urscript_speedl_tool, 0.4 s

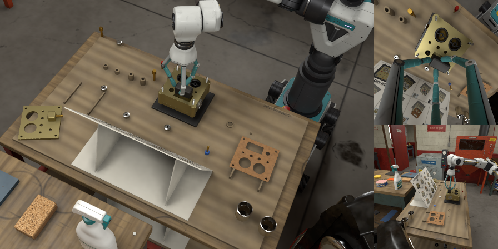R 51 1106 901, 0 100 1, 91 0 -41, 30, tips 0 -20 199, 19 11 199, -19 11 200. Base. Camera 1250, 5 83 56, 100 -7 0

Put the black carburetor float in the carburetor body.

speedl(in_tool([0.006, 0.000, 0.017, -0.01, -0.07, 0.07]), a=5)
rq_move(232)
set_thumb([0.000, 0.000, 0.000])
set_index([0.000, 0.000, 0.000])
set_middle([0.000, 0.000, 0.000])
set_base([0.000, 0.000, 0.000])
